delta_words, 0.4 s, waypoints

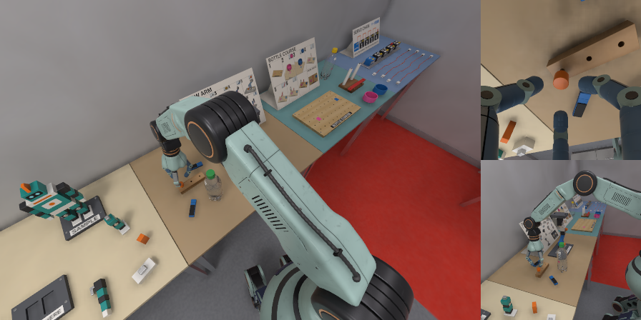R -257 686 391, -6 98 -17, 94 -1 -35, 45, tips 0 -30 147, 26 15 147, -26 15 147. Base. Camera 780, 0 82 58, 100 0 0

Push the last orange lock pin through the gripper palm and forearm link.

R left 1 down 16 near 3 tipaway 0 close 9t500505500i495497500m504498500 B500500500
